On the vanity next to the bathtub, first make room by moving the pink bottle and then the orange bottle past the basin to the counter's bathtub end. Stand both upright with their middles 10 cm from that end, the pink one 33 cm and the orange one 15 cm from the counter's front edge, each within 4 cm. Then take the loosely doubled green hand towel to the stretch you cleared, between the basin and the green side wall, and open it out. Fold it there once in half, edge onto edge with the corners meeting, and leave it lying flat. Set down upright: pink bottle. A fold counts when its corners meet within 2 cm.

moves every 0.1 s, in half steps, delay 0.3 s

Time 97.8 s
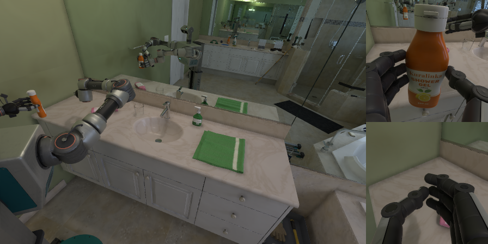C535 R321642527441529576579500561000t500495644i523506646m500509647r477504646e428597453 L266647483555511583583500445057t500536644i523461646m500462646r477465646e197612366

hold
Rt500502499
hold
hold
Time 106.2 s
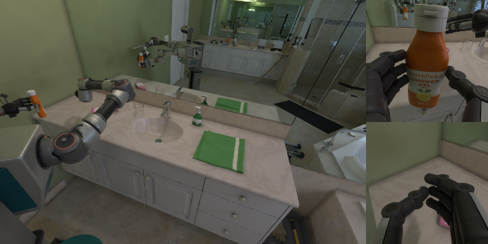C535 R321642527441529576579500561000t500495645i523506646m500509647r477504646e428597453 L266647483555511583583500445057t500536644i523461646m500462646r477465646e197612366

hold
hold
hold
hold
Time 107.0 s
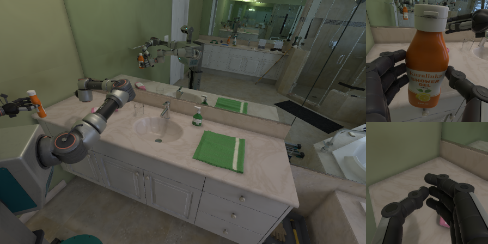C535 R321642527441529576579500561000t500495645i523506646m500509647r477504646e428597453 L266647483555511583583500445057t500536644i523461646m500462646r477465646e197612366

hold
hold
hold
hold
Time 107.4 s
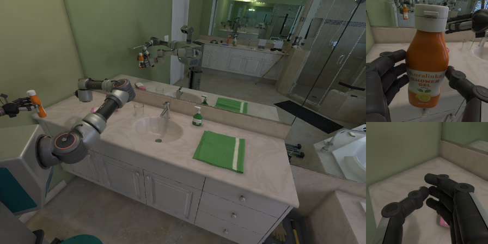C535 R321642527441529576579500561000t500495645i523506646m500509647r477504646e428597453 L266647483555511583583500445057t500536644i523461646m500462646r477465646e197612366

hold
hold
hold
hold
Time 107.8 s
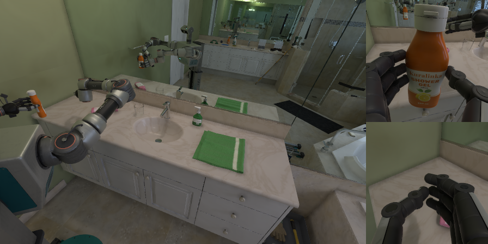C535 R321642527441529576579500561000t500495645i523506646m500509647r477504646e428597453 L266647483555511583583500445057t500536644i523461646m500462646r477465646e197612366

hold
hold
hold
hold
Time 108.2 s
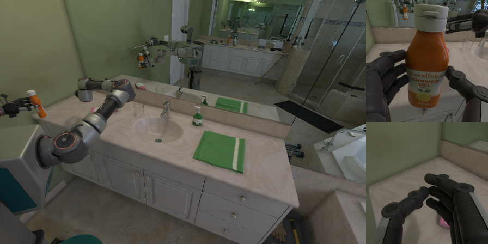C535 R321642527441529576579500561000t500495645i523506646m500509647r477504646e428597453 L266647483555511583583500445057t500536644i523461646m500462646r477465646e197612366

hold
hold
hold
hold
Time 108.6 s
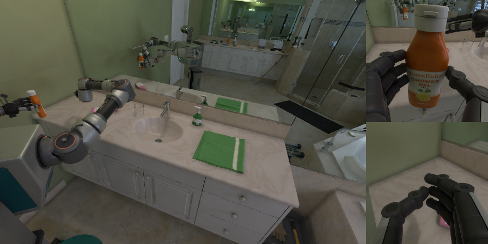C535 R321642527441529576579500561000t500495645i523506646m500509647r477504646e428597453 L266647483555511583583500445057t500536644i523461646m500462646r477465646e197612366

hold
hold
hold
hold
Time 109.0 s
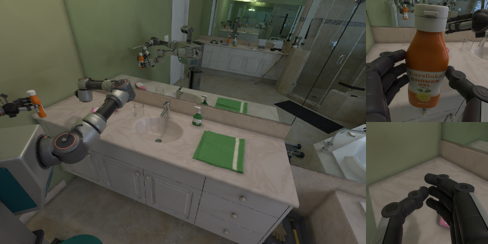C535 R321642527441529576579500561000t500495645i523506646m500509647r477504646e428597453 L266647483555511583583500445057t500536644i523461646m500462646r477465646e197612366

R503500499495504502500
R505502498487512506500t500494502i500508502m500505501r500508502
R507504498476520508500t500469505i500531505m500524504r500526505
R509506499468526509500t500452503i500548503m500542502r500552502
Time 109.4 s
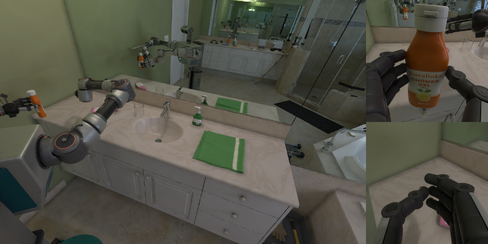C535 R321642527441529576579500561000t500495645i523506646m500509647r477504646e428597453 L266647483555511583583500445057t500536644i523461646m500462646r477465646e197612366

R510506497463528511500t500451499i500548498m500545498
R512506498461530512500t500461496
R513506499461532512500m500518496r500517496
R513508499461532512500t500488497m500509498r500510497
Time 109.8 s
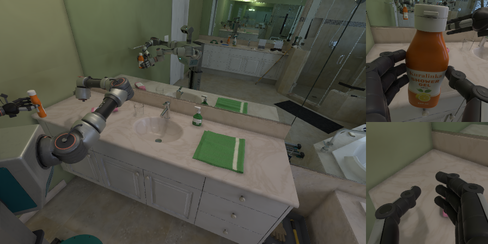C535 R322643527450539578586514548039t500473649i523531651m500529651r477528651e426595453 L266647483555511583583500445057t500536644i523461646m500462646r477465646e197612366

R513508499461532512500
R513508499461532511500e479498505
R513508501461532511500t500499500e479500505
R513506501461532512500e481504505
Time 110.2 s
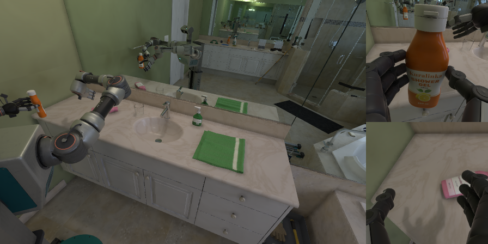C535 R326645527466560572592536514108t500436646i523562647m500562647r477561647e421593453 L266647483555511583583500445057t500536644i523461646m500462646r477465646e197612366

R513508501461532512500
R514508501461532512500
R514508501461530512500
R514508501461530512500
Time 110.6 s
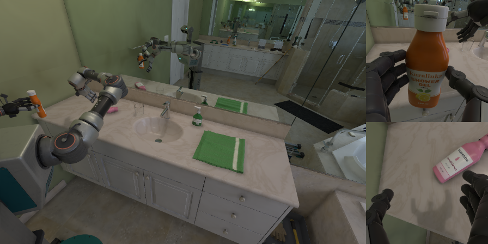C535 R329647526476578558588543479110t500435645i523562646m500563647r477563647e416594455 L266647483555511583584500445057t500536644i523461646m500462646r477465646e197612366

R516508502463532513500
R516510502463532513500
R516510502461532512500
R514510501461532512500
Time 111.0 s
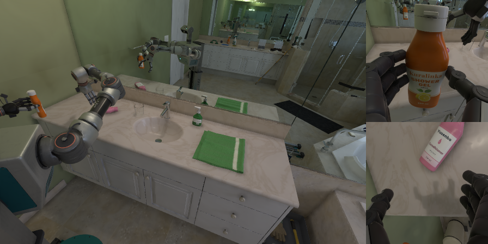C535 R332649526479590537574539446110t500435645i523563646m500563647r477563646e412598456 L266647483555511583584500445057t500536644i523461646m500462646r477465646e197612366

R514510501461532512500
R516510502463530511500
R514510501463530511500
R514508501466528510500
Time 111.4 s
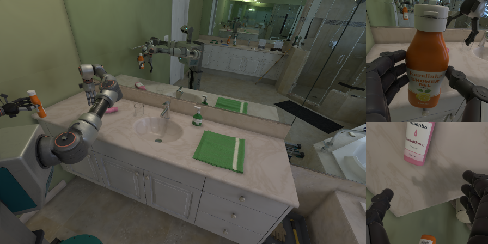C535 R335651526477596517556527422110t500435645i523563646m500563647r477563646e408602458 L266647483555511583584500445057t500536644i523461646m500462646r477465646e197612366

R511506500476520508500
R507506498485514505500
R503502499492508503500
hold
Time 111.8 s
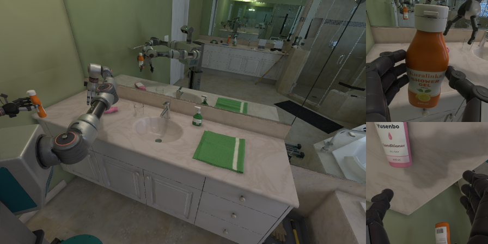C535 R339654526469595494533505406110t500435645i523563646m500563647r477563646e400609459 L266647483555511583584500445057t500536644i523461646m500462646r477465646e197612366

hold
hold
hold
hold
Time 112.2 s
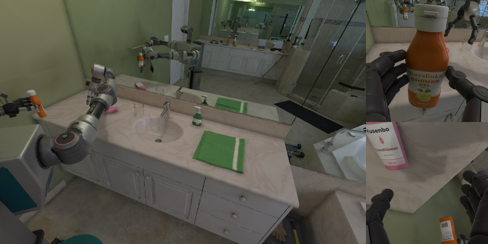C535 R339654526467594491528500404110t500435645i523563646m500563647r477563646e399610459 L266647483555511583583500445057t500536644i523461646m500462646r477465646e197612366

hold
hold
R504500500 L503498499
R509500499 L506498500 B500500502
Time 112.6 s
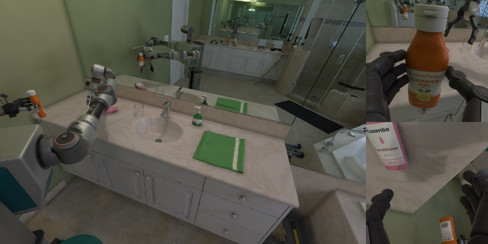C535 R339654526467594491528500404110t500435645i523563646m500563647r477563646e399610459 L266647483555511583583500445057t500536644i523461646m500462646r477465646e197612366

R513500499 L511500504500502500500 B501501504
R520500499500502500500 L517500507 B501501506
R526500500500504500500 L520498508500504500500 B501502508
R531500497500504500500 L525498508500504500500 B502502510
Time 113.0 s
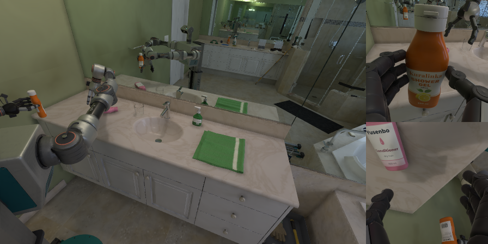C535 R340654526467594491528500404110t500435645i523563646m500563647r477563646e400610459 L266647483555511583584500445057t500536644i523461646m500462646r477465646e197612366

R538498498500504500500 L531498508500504500500 B502502511
R543500500500506500500 L536500512500506500500 B502502513
R549498496500506500500 L538498513500506500500 B503502515
R555500496500506500500 L544498515500506500500 B502503517
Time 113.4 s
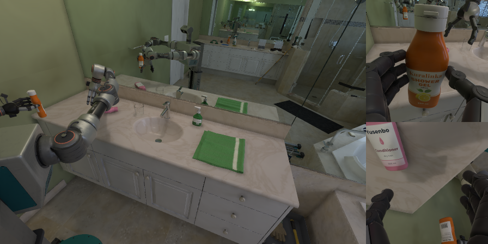C535 R340654526467594491528500404110t500435645i523563646m500563647r477563646e402609461 L266647483555511583584500445057t500536644i523461646m500462646r477465646e197612366

R557500497498508499500 L546498514502508501500 B502504518
R561498494498508499500 L548498515502508501500 B504504519
R564498495500508500500 L552500516501508498500 B504503520
R567502499500508500500 L557502520501508498500 B503503521
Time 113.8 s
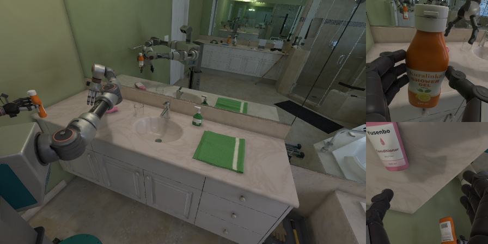C535 R340654526467594491528500404110t500435645i523563646m500563647r477563646e407609464 L266647483555511583583500445057t500536644i523461646m500462646r477465646e198611365

R571500496500508500500 L559498519500508500500 B504504521
R574498493500508500500 L561496515500508500500 B504504522
R574498493500508500500e566494479 L558498516500508500500 B504504523
R574500493498510499500 L559500519500510500500 B505504523
